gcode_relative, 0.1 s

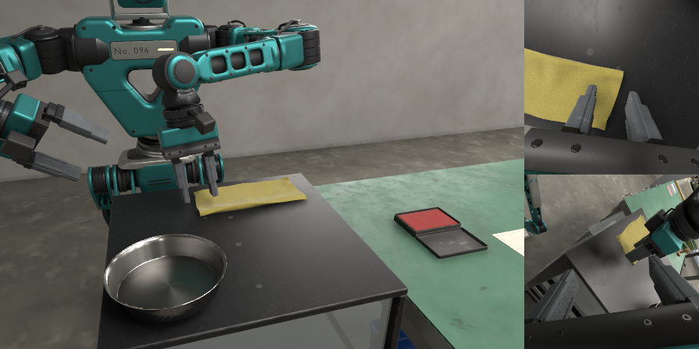R 469 -117 991, -16 81 -56, 37 57 73, 94. L 505 61 913, 16 10 -98, 9 -99 -9, 40. Camera 1145 -12 1236, -87 26 -41, 28 96 0

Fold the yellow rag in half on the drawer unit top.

T2 G91 G1 X0.4 Y-0.2 Z-4.3
